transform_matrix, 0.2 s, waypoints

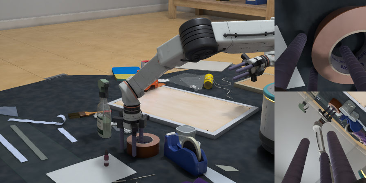R 504 9 229, 17 97 -17, -3 -17 -99, 40. L 513 602 26, -1 0 -100, 0 -100 0, 72. Camera -656 1520 753, 74 -60 -31, -63 -78 -1
right matrix: 0.985 -0.033 0.170 0.504 -0.173 -0.169 0.970 0.009 -0.003 -0.985 -0.172 0.229; gripper: 0.040
left matrix: 1.000 -0.004 -0.009 0.513 -0.004 -1.000 -0.001 0.602 -0.009 0.001 -1.000 0.026; gripper: 0.072

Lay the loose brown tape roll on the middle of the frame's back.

right matrix: 0.985 -0.032 0.170 0.504 -0.173 -0.168 0.970 0.009 -0.003 -0.985 -0.171 0.229
left matrix: 1.000 -0.004 -0.004 0.513 -0.004 -1.000 -0.001 0.602 -0.004 0.001 -1.000 0.020; gripper: 0.057
